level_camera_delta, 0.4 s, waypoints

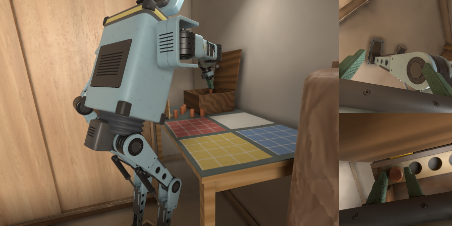R 308 157 1363, 27 96 6, 23 0 -97, 32. L -284 610 1112, 48 87 -10, 72 -46 -51, 110. Base. Camera 1073, -1 24 97, 100 6 0

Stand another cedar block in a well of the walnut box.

R485467473500487500514 L500500500 B500500500
